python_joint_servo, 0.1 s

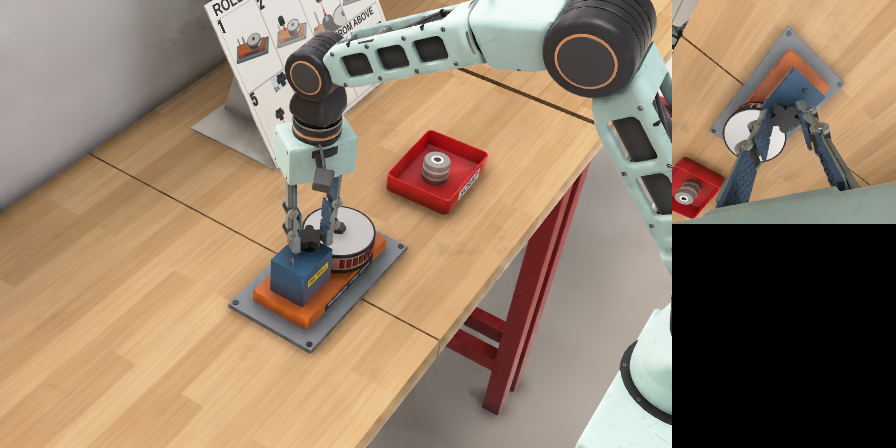R joints -16 31 -12 92 7 58 36, 551 66 982, 0 0 -100, 55 83 0, 35. Torso joints 352. Base. Camera 27 882 1890, 38 -64 -67, -83 -56 7
arm.servo_j([-0.287, 0.538, -0.216, 1.604, 0.125, 1.014, 0.622])
arm.gripper.move(0.035)
torso.move(0.352)
base.move(0.000, 0.000, 0.000)

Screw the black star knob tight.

arm.servo_j([-0.346, 0.546, -0.298, 1.608, 0.176, 1.017, 0.959])
arm.gripper.move(0.000)
